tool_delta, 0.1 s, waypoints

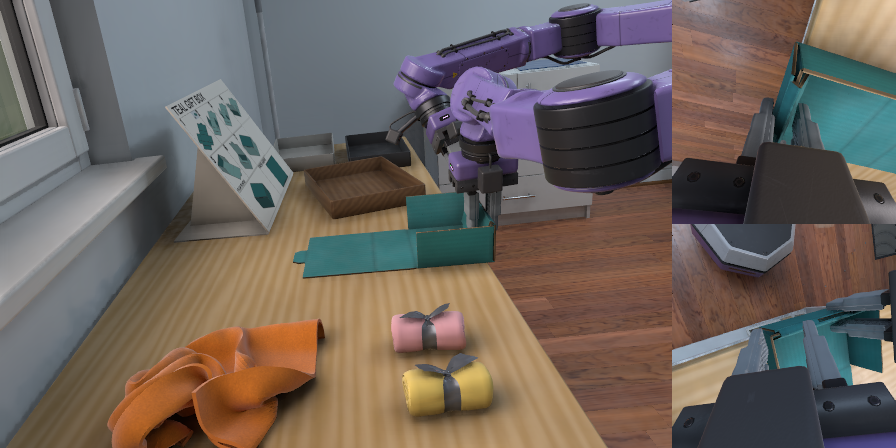R 205 304 966, 31 82 -48, -5 -49 -87, 38. L 202 345 853, 2 98 18, -100 3 -7, 22. Base. Camera 1172, -4 35 93, 99 11 0

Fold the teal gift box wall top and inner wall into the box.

R492497517500500499500 L500501502500500500499 B501500500
